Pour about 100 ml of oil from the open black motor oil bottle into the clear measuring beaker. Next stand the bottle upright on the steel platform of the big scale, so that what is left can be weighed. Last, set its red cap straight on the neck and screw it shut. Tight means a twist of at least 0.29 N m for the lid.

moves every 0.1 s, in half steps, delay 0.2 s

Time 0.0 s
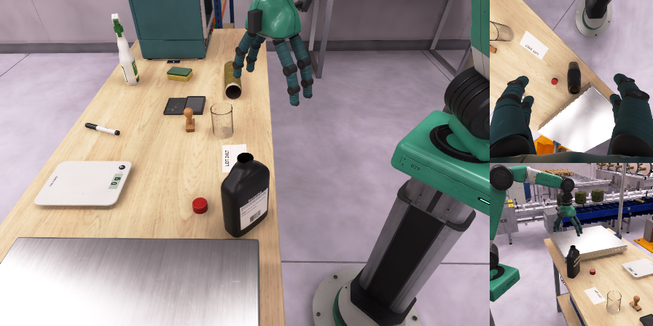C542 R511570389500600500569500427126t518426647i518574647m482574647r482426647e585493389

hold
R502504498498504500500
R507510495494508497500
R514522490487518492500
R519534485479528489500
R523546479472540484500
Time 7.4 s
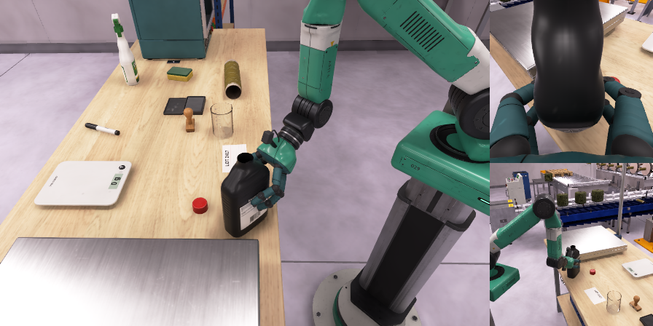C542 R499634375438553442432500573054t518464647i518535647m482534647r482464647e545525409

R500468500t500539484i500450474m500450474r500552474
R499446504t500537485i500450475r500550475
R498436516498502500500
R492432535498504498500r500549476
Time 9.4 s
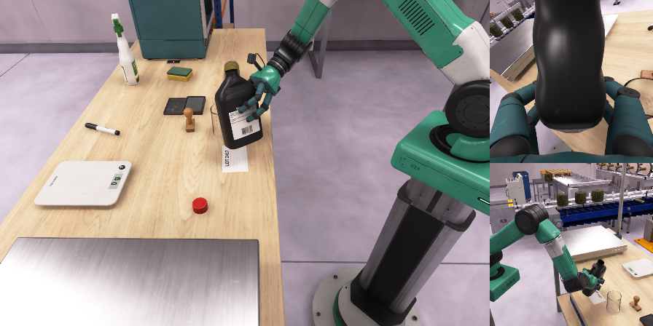C542 R495621442436550443451530582050t518467646i518533646m482533646r482467646e566526446

R499522504469500481500
R502522502471500481500
R502522498470502483500
R505520497468502483500
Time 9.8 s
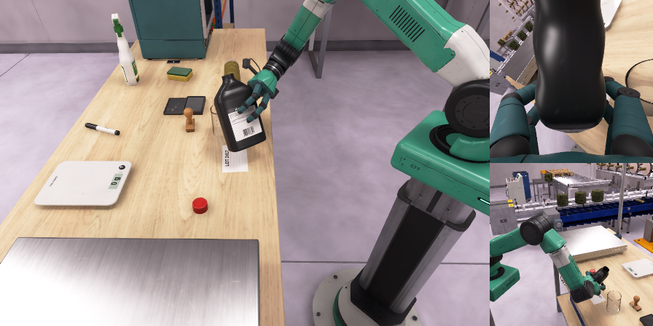C542 R495625444442546433456552573050t518467646i518533646m482533646r482467646e563535452

R505520493468500483500
R507518491468500483500
R508516487470500483500
R510516487469500481500
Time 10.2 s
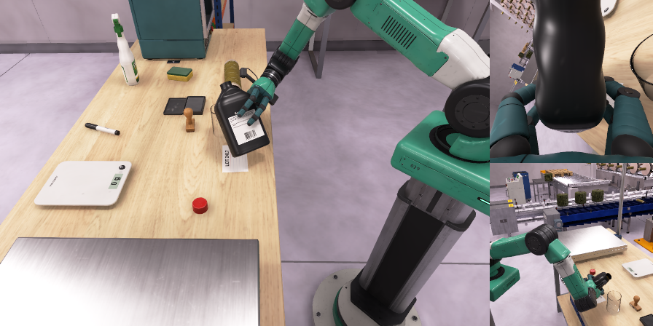C542 R496629442446538424463570561050t518467646i518533646m482533646r482467646e561544456

R508516487470500483500
R508514489468500483500
R507510491470500483500
R507506493474500484500
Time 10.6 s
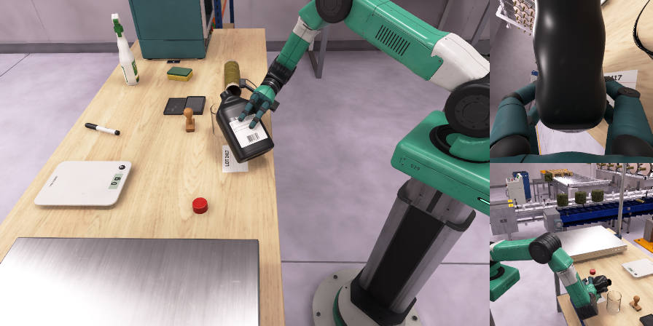C542 R498633440450528418473585546050t518467646i518533646m482533646r482467646e559553458

R505504495479500489500t500537485i500449474m500449474r500550475
R503500496485500492500
R503498496491500495500
hold
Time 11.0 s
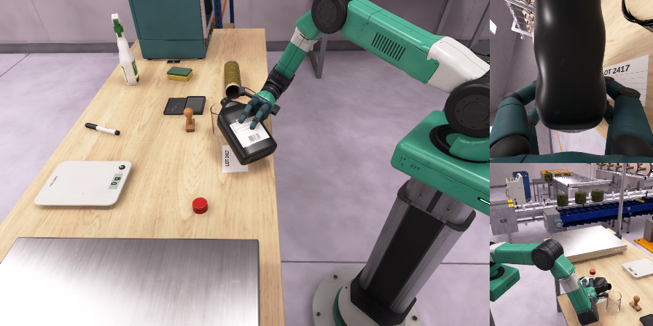C542 R499634438453519414481593531050t518467646i518533646m482533646r482468646e557560460

hold
hold
hold
hold
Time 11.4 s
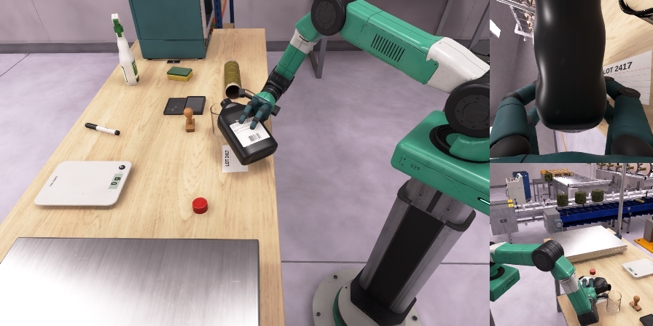C542 R499634438453518414483594529050t518468646i518533646m482533646r482468646e557561460

hold
hold
hold
hold
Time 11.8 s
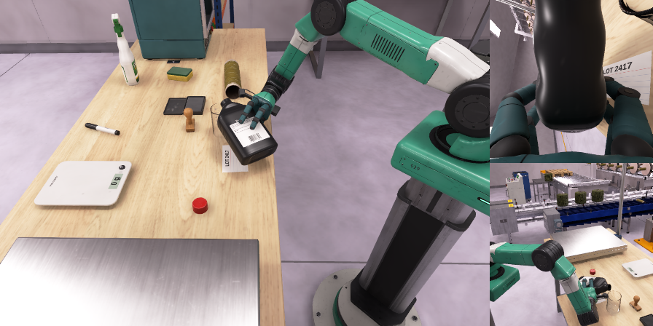C542 R499634438453518414483594529050t518468646i518533646m482533646r482468646e557561460

hold
R502494500494500497500
R502490500491500495500
R502486498487500494500
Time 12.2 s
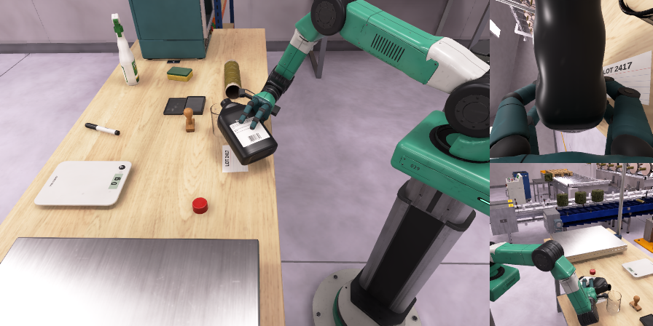C542 R499634438453518414483594529050t518468646i518533646m482533646r482468646e557561460

R500486498487500494500
R500486498489500494500
R500486500489500494500
R502488500
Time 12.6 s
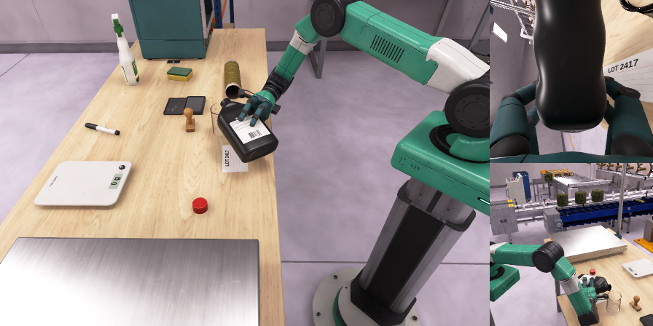C542 R499632438454513412487597522050t518468646i518533646m482533646r482468646e557562460

R502492500496500497500
R502496500
hold
hold
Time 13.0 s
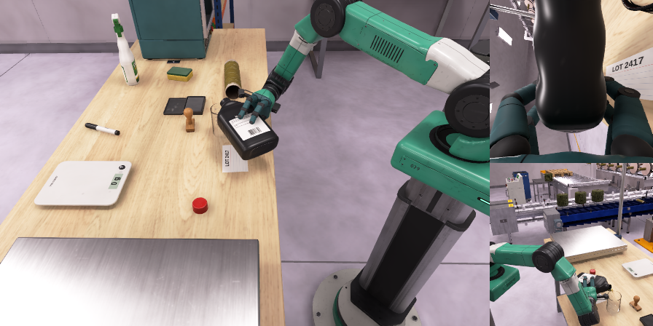C542 R499631438454511412489598518050t518468646i518533646m482533646r482468646e557562460

hold
hold
R500494500496500499500
R500492498494500497500
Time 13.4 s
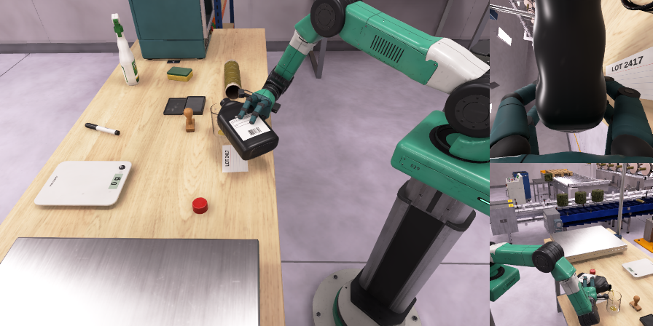C542 R499631438454512412489598518050t518468646i518533646m482533646r482468646e557562460

R500490498494500497500
R502490498494500497500
hold
hold
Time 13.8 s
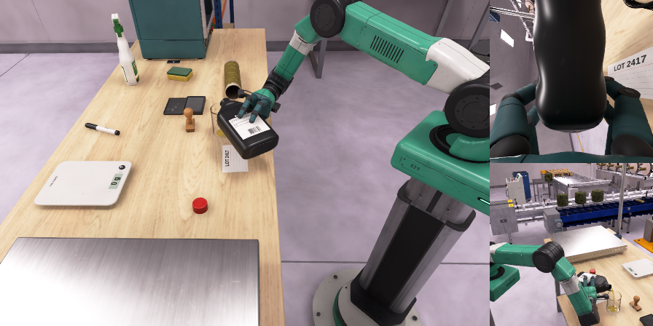C542 R499630437454510412491598515050t518468646i518533646m482533646r482468646e557562460

hold
hold
hold
hold
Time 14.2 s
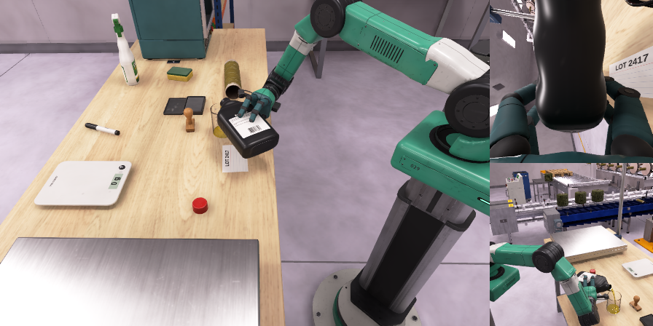C542 R499630438454509412491599515050t518468646i518533646m482533646r482468646e557562460

R500496500498500500500
hold
hold
R502496500
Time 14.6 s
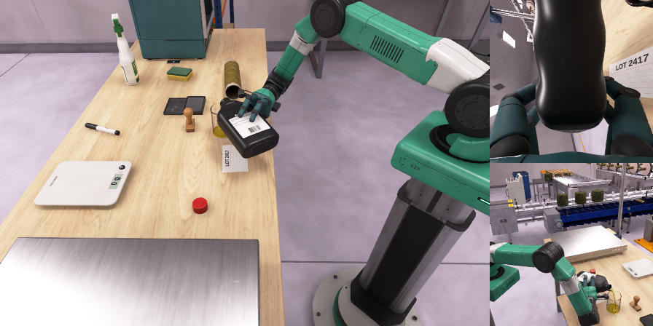C542 R499629438454509412491599514050t518468646i518533646m482533646r482468646e557562460

hold
hold
hold
hold
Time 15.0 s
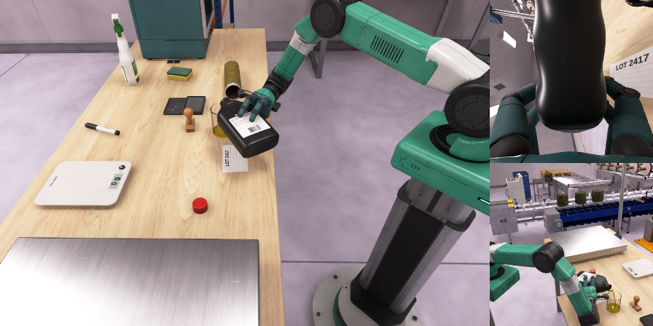C542 R499629438454509412491599514050t518468646i518533646m482533646r482468646e557562460

hold
hold
R500496500498500500500
hold
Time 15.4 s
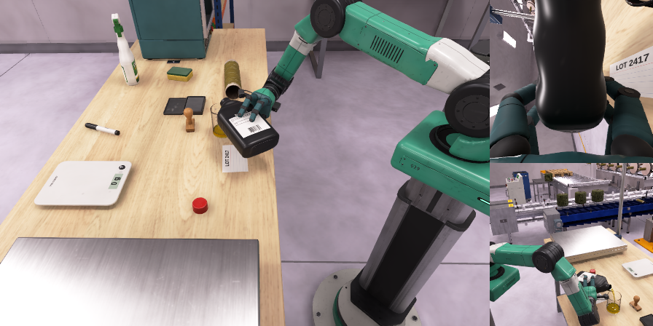C542 R499629438454509412491599514050t518468646i518533646m482533646r482468646e557562460

hold
R502496500498500498500
hold
hold
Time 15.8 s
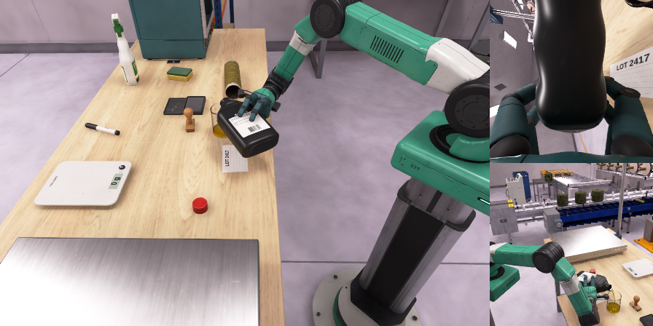C542 R499629438454508412492599513050t518468646i518533646m482533646r482468646e557562460

R500496500
hold
hold
hold
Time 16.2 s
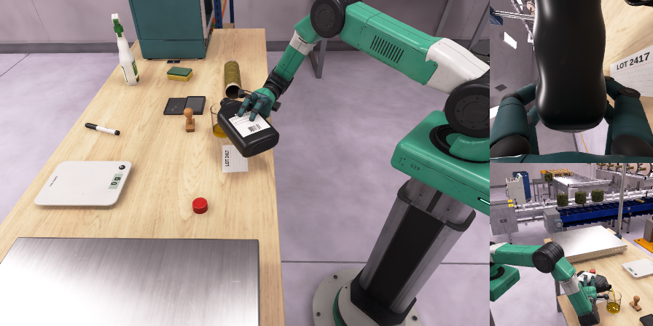C542 R499629438454508411493599513050t518468646i518533646m482533646r482468646e557562461

hold
hold
hold
hold
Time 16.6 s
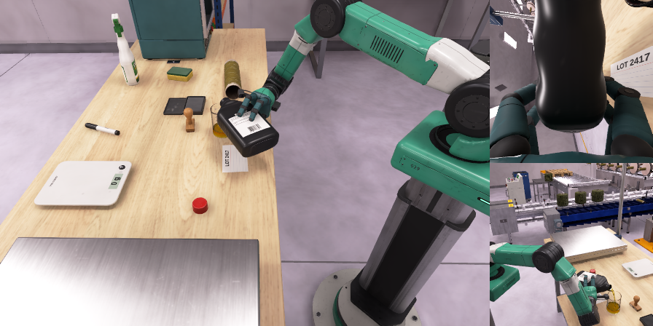C542 R499629438454508411492599513050t518468646i518533646m482533646r482468646e557562460

hold
hold
hold
hold
